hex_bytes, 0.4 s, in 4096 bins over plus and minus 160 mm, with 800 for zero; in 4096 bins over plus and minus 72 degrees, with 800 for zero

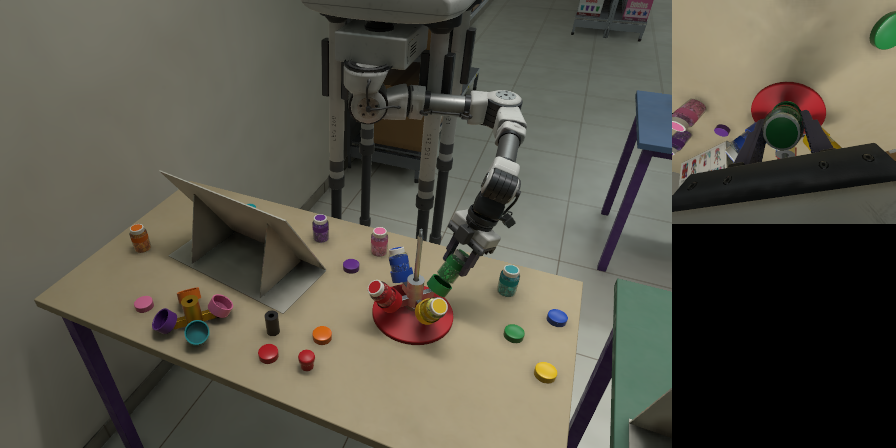R 276 794 914, -31 95 -3, 53 14 -83, 47. Base. Camera 926, -1 59 81, 100 2 0

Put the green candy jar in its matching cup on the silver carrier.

7DE800870800800800A92800800800
